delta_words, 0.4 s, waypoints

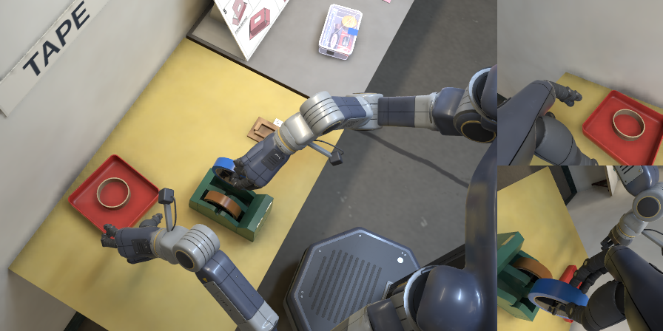R 44 1022 419, -48 84 26, -48 0 -88, 18, tips 15 27 124, 25 60 125, 6 61 125, -10 42 56, -22 42 51. L -196 1073 312, -17 82 55, 95 0 31, 96, tips 15 9 124, 24 -103 125, 6 -103 126, -10 -40 66, -21 -39 60. Base. Camera 2042, 5 92 39, 100 -5 0

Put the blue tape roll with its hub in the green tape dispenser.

R left 2 down 15 near 3 cw 1 close 15t503529490i496484494m499488494r500501500l501499500 L right 0 tipaway 0 close 1t500500501i500500500m500500500r500500500l500500500 B500500500
